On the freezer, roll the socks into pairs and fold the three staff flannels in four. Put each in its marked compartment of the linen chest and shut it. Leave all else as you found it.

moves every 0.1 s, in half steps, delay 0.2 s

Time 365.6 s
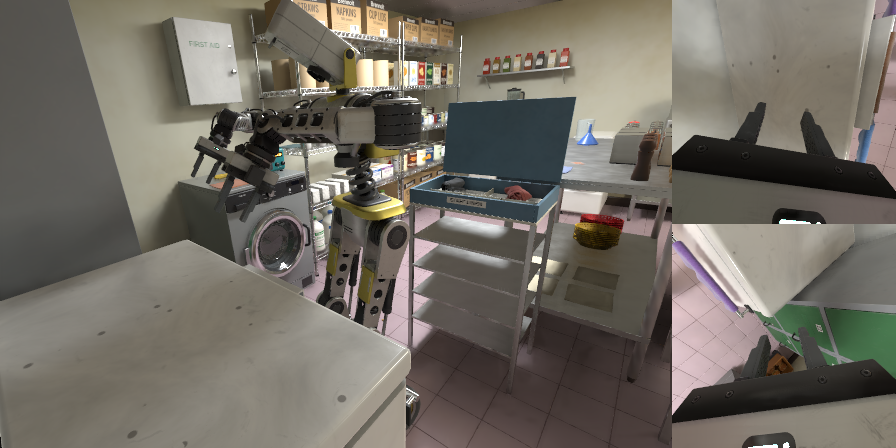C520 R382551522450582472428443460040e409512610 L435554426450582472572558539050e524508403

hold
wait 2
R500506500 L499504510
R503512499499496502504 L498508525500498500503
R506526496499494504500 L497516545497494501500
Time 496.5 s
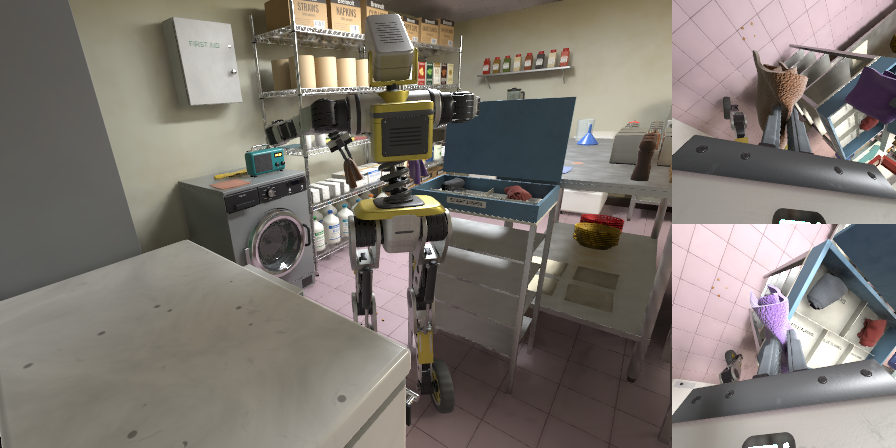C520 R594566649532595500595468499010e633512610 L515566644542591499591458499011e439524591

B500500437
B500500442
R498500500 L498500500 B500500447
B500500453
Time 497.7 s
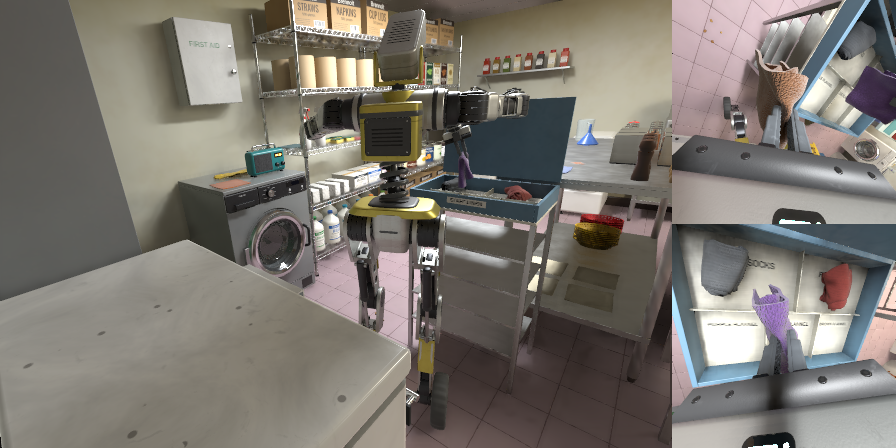C520 R637566621530595488587468462010e659512567 L561566646538591483583458464011e474524628

hold
hold
hold
hold
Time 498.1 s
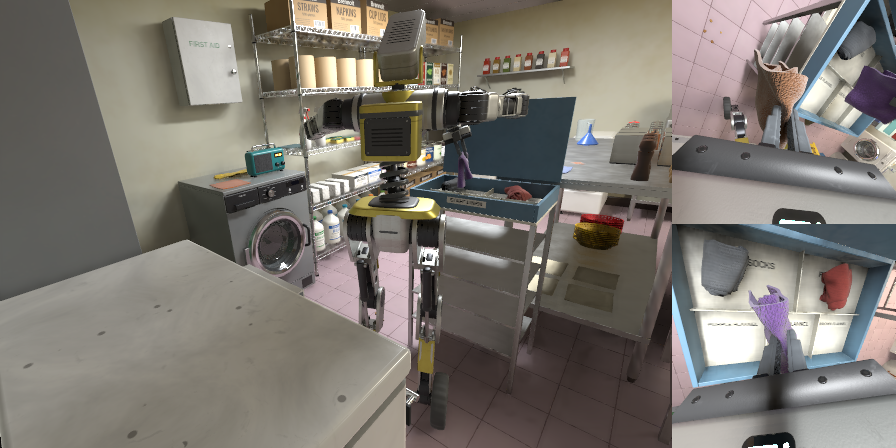C520 R636566621530595488587468462010e659512567 L561566646538591483583458464011e474524628

hold
hold
E488500
E464500
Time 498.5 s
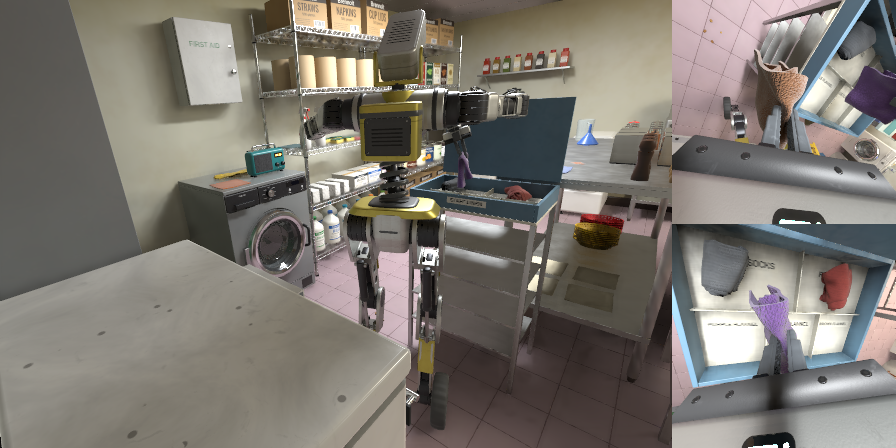C520 R637566621530595488587468462010e659512567 L561566646538591483583458464011e474524628

E440500
E430500
E443500
hold
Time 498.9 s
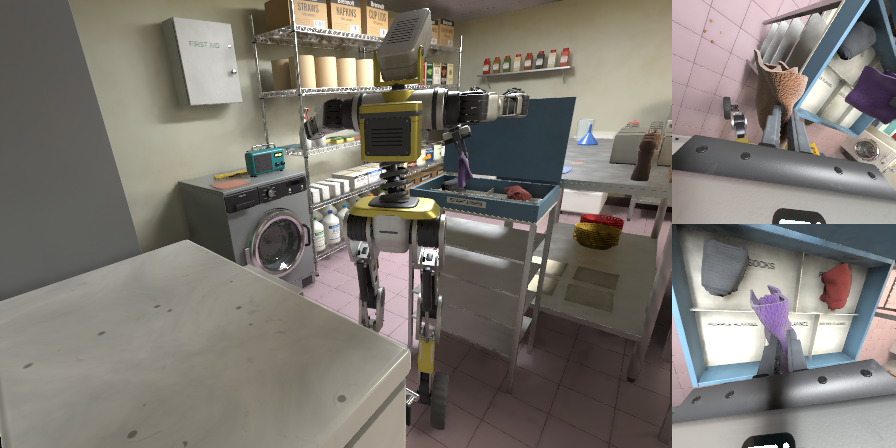C520 R637566621530595488587468462010e659512567 L561566646538591483583458464011e474524628

hold
hold
hold
hold
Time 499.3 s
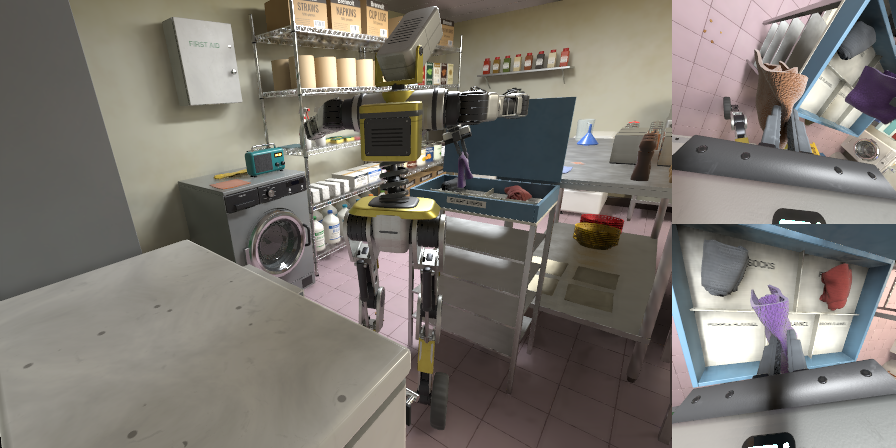C520 R637566621530595488587468462010e659512567 L561566646538591483583458464011e474524628

hold
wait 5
R497500493500504500500
R492500481500508500500e507492492
R487502464499516498500e511476488
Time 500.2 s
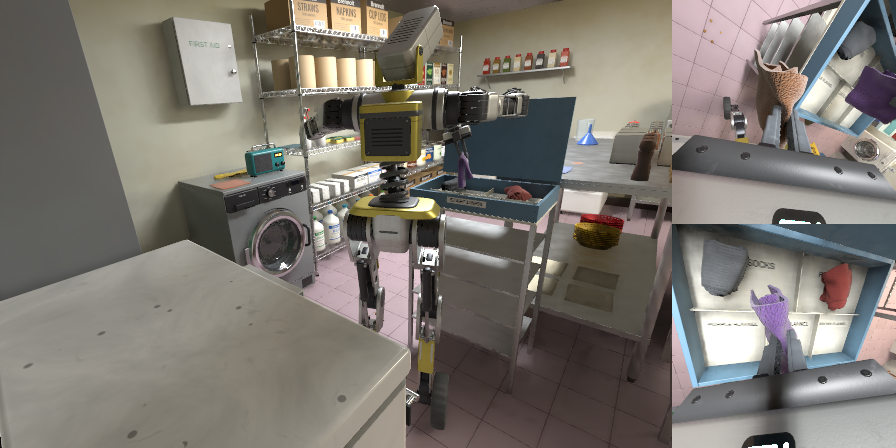C520 R636566621530595488587468462010e659512567 L561566646538591483583458464011e474524628

R483504450499524498500e511470486 Le500504500
R483508447499526498500e511486486
R485510453498526501500e510502487
R489516458497528500500e511510488
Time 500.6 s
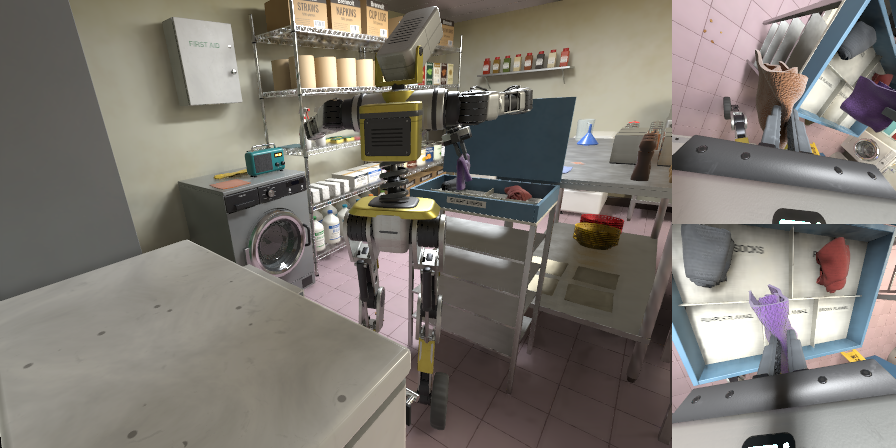C520 R633567613529594483581467451010e660508565 L561566646538591483583458464011e474525628

R491518463499526498500e510510487
R496520470499518498500
R501526476496510498500
R505538481
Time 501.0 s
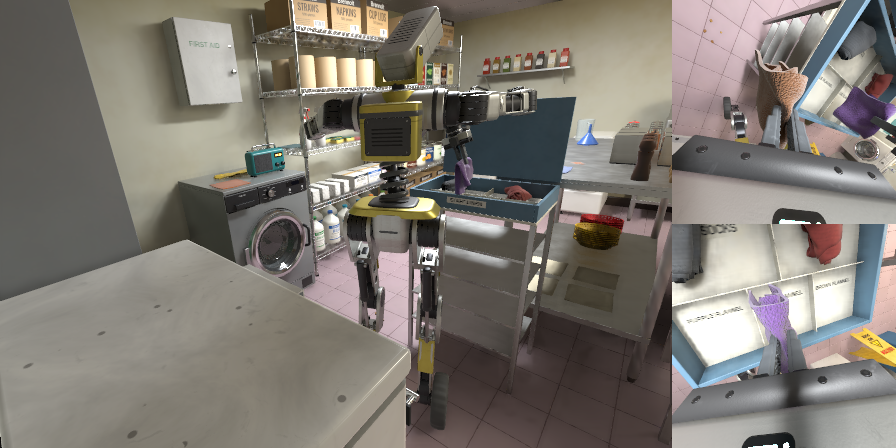C520 R631570604526594478570466438010e663509562 L561566646538591483583458464011e474525628

R505544483497502497500
R504536489
R502524496499500498500
R502512499
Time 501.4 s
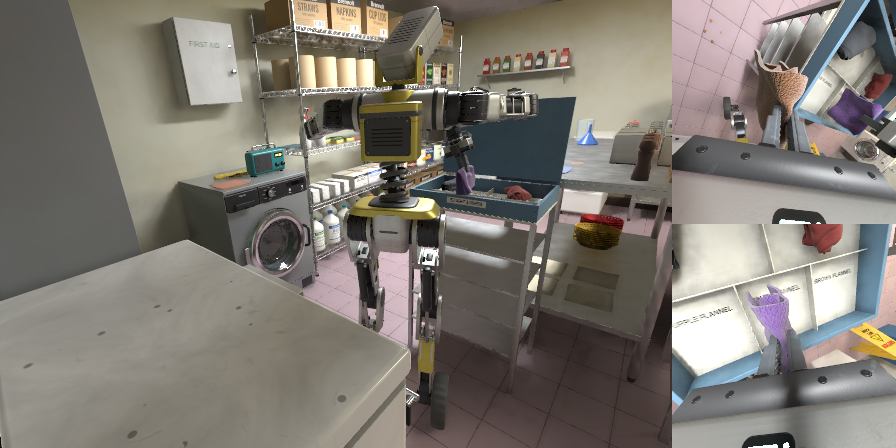C520 R632578600527593474568463436010e663513560 L561566646538591483583458464011e474525628

R500504500
hold
hold
hold
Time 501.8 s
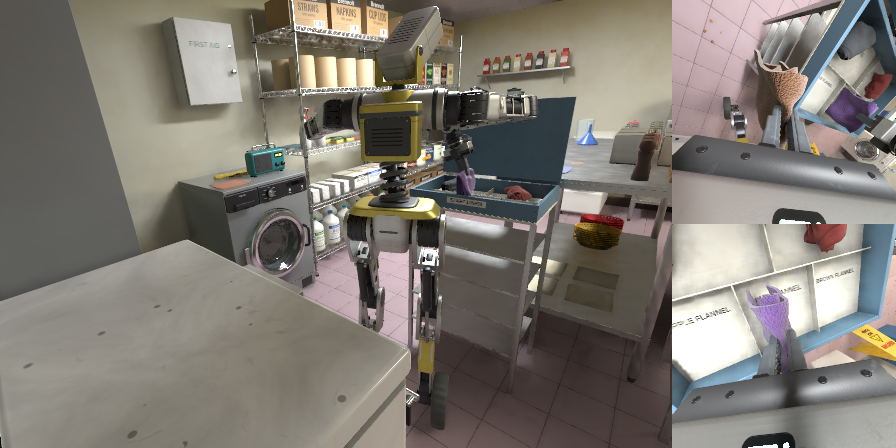C520 R632581600527593474568462437010e663514561 L561566646538591483583458464011e474525628

hold
hold
hold
hold
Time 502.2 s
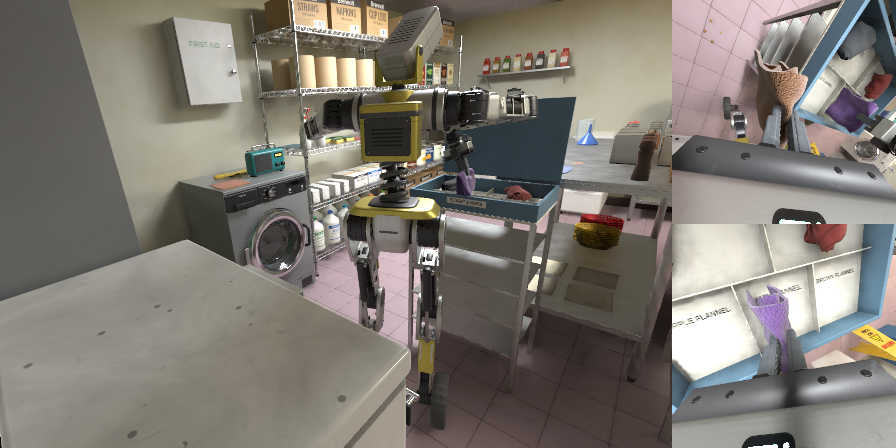C520 R632581600527593474568462437010e663514561 L561566646538591483583458464011e474525628

hold
hold
R497500503
R493500508499500498500
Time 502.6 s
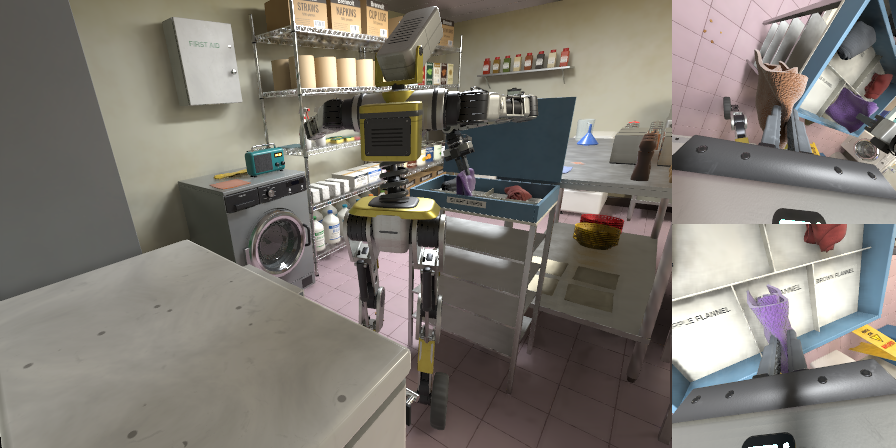C520 R632581600527593474568462437010e663514561 L561566646538591483583458464011e474525628

R486502514497500497500
R480504516497500497500
R478504518499500496500
R478506520499500496500
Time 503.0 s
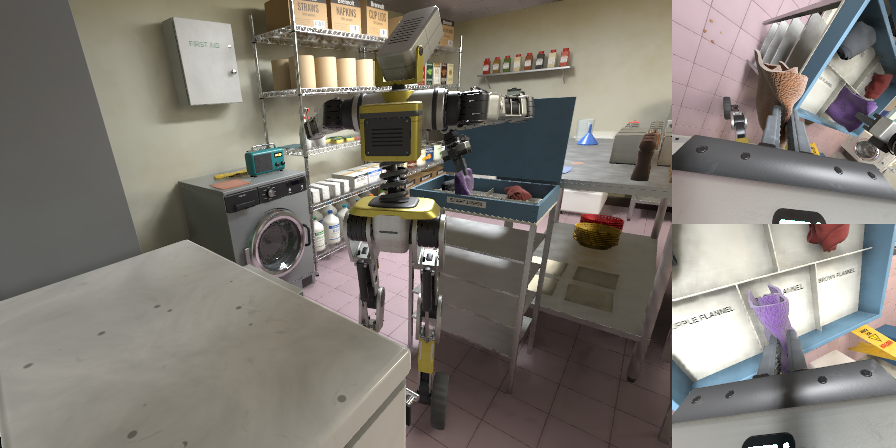C520 R630581602528592473567461437010e662515563 L561566646538591483583458464011e474525628

R479508519497500497500
R480508516497500497500
R480508516
R481510518499500498500
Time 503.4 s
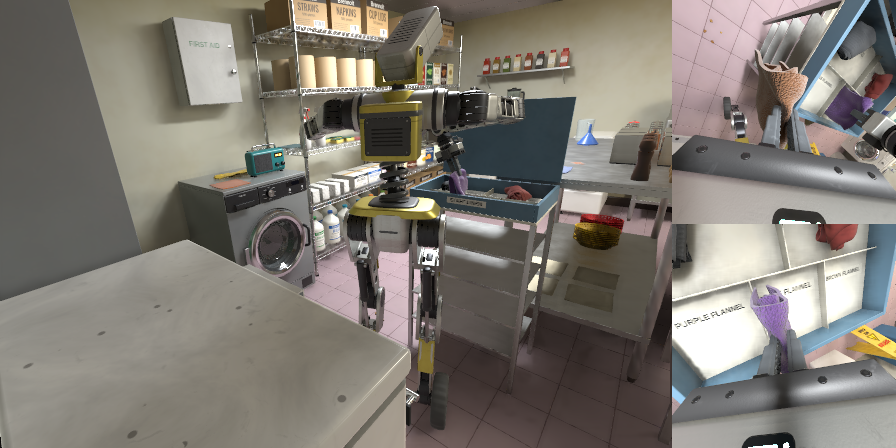C520 R625582606531591472566458438010e657516569 L561566646538591483583458464011e474525628

R482514519499500498500e476504522
R481516518499500498500e473502524
R483516517499500498500
R484516515499500498500
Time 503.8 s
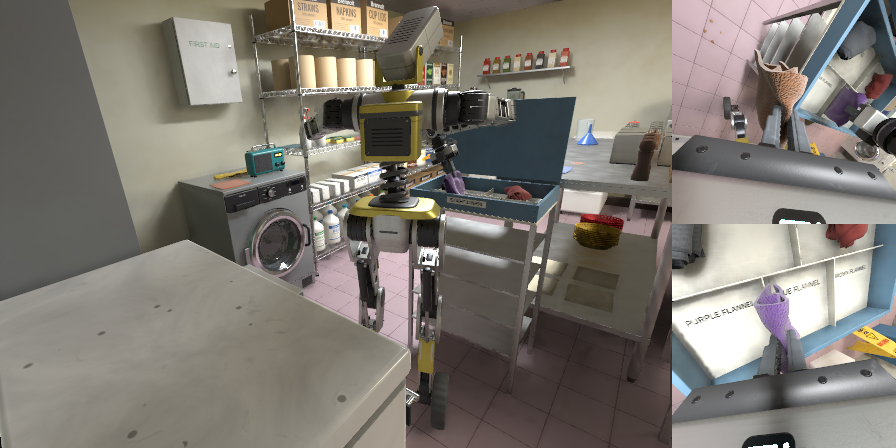C520 R621585610532590471566457439010e652518574 L561566646538591483583458464011e474525628

R483518517499500498500
R481520515499500498500
R481520515
R484520515
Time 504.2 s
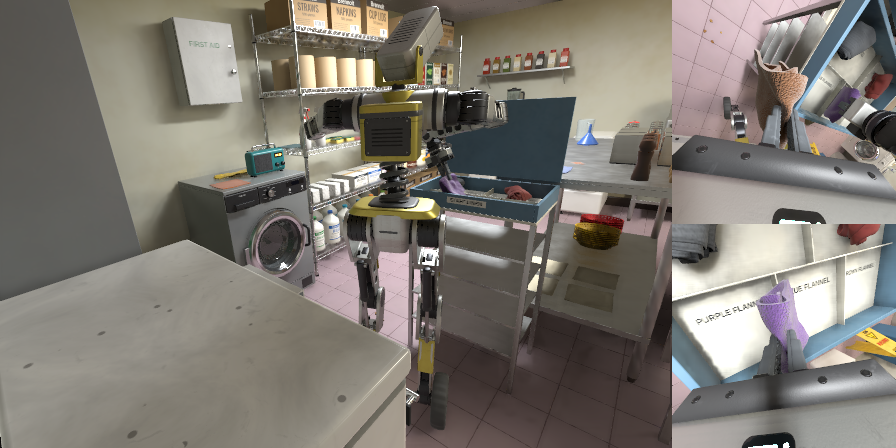C520 R617589613533589470565455439010e646519578 L561566646538591483583458464011e474525628

R484520515
R483520514503500500500
R481522515
R484524515501500502500
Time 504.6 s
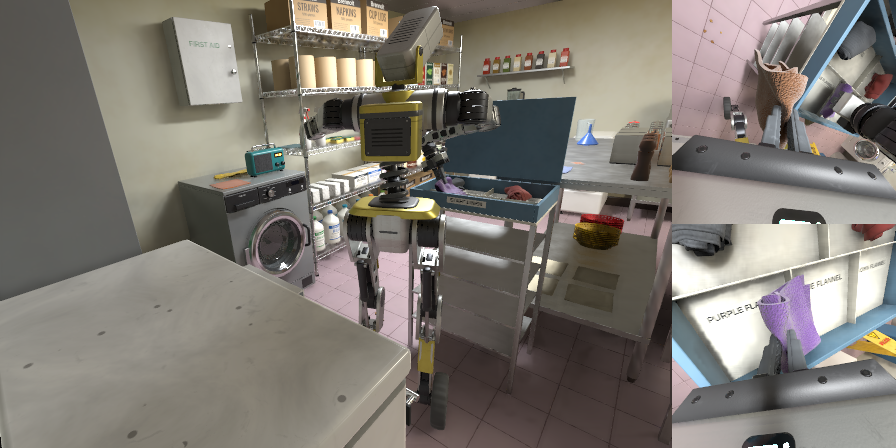C520 R614593617533589469566455439010e641522581 L561566646538591483583458464011e474525628

R486524514503500503500
R486522514
R484520515503500503500
R484522515504500505500
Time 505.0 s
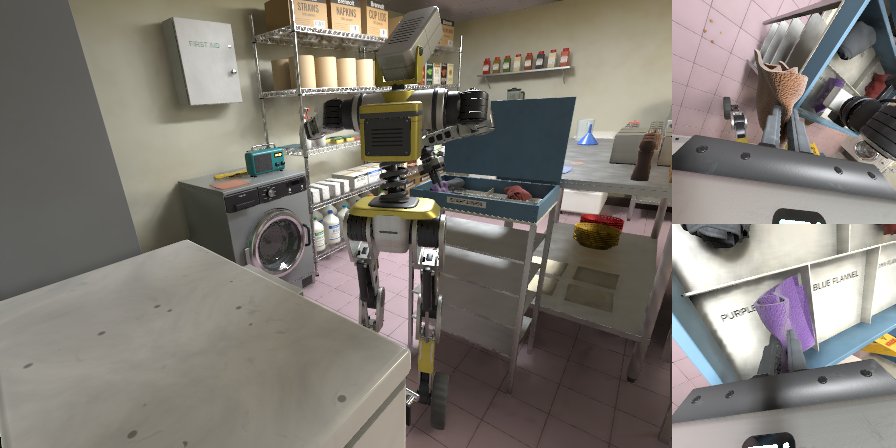C520 R610598620532590471566457438010e637525583 L561566646538591483583458464011e474525628

R486522514507500505500
R484522513508500507500
R488516510
R492510506503500503500
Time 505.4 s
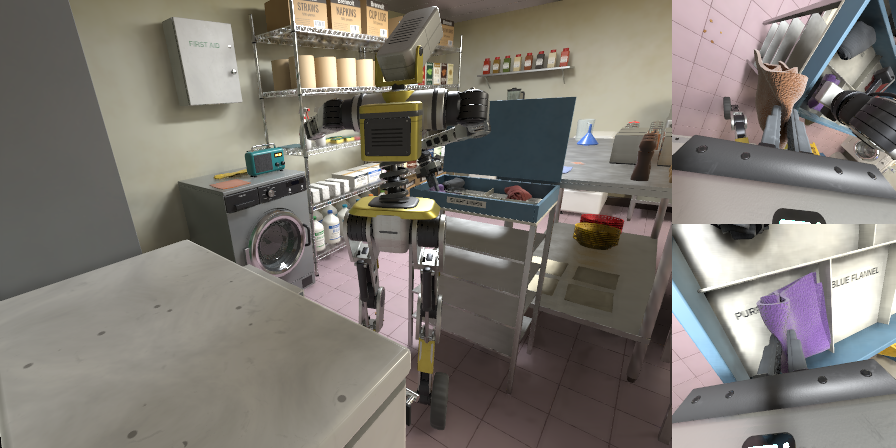C520 R607603623529592474568461437010e634528584 L561566646538591483583458464011e474525628

R497506503
hold
hold
hold
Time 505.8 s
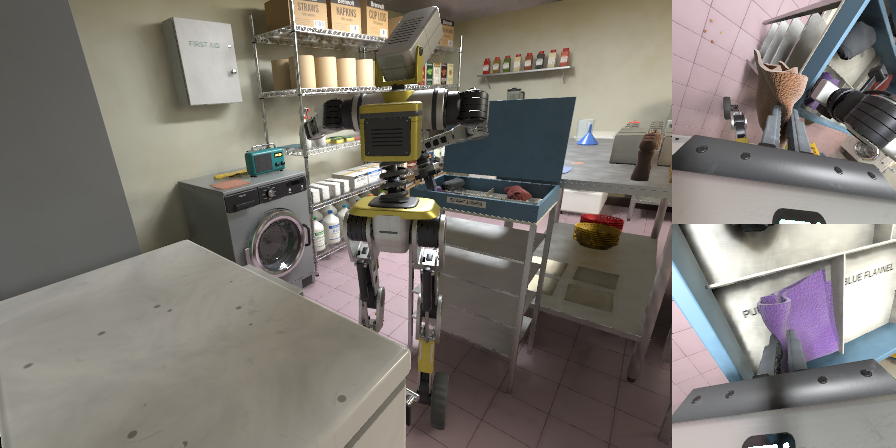C520 R605605624527593476568464437010e632530584 L561566646538591483583458464011e474525628

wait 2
R500502500503500503500
R498504501506500508500
R498508501509500511500
R498510501510500512500
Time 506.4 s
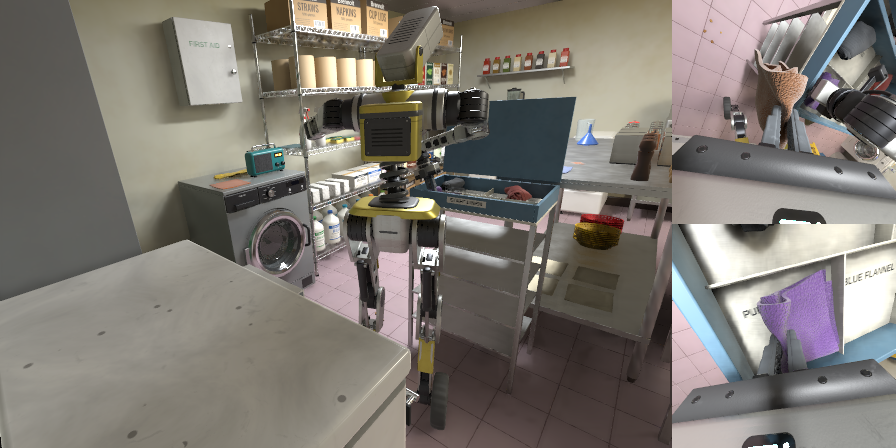C520 R606605624526593476569465436010e633530584 L561566646538591483583458464011e474525628

R497512503511500514500
R497512503511502514500
R498512501510502510500
R500510500508500507500e514498492
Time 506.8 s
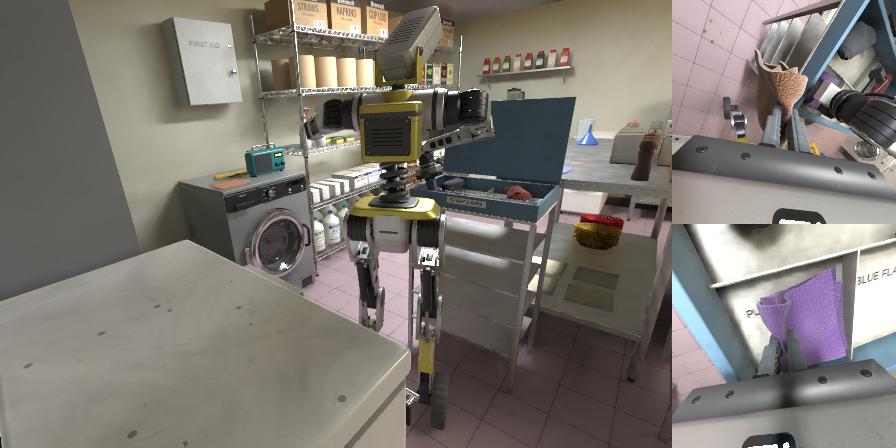C520 R605607625518597483571475434010e638531580 L561566646538591483583458464011e474525628

R499508498504500505500
hold
hold
hold
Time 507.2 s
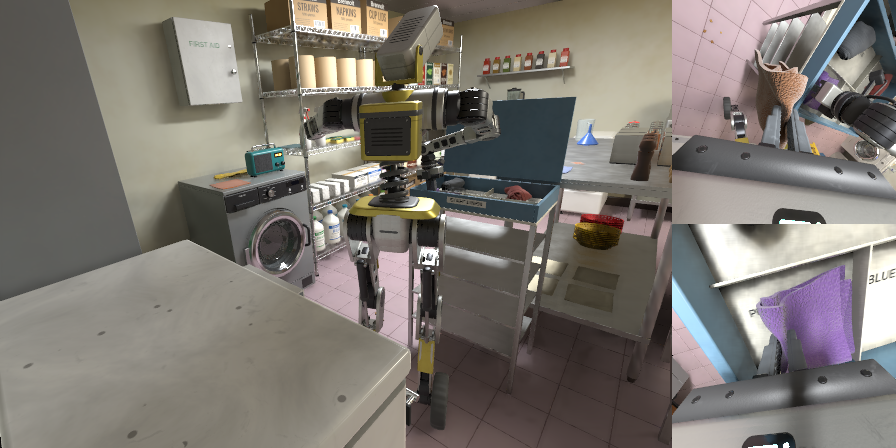C520 R605608625513599488572483433011e641530579 L561566646538591483583458464011e474524628

R497508503501498502514
R492510506504498505500
R491508508505500506500
R491504508505500506507
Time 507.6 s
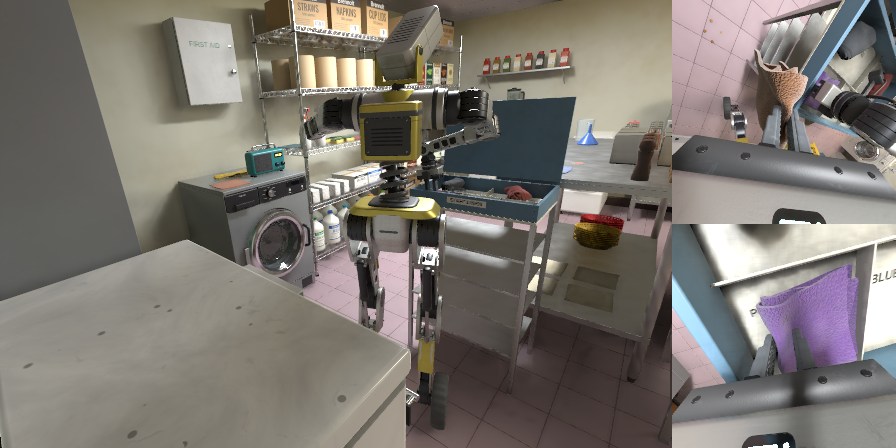C520 R604609625512599489573484433025e641531578 L561566646538591483583458464011e474525628

R494506505504500505500
R497504503504500505507
R498502501504500505500
R502502499503500503508
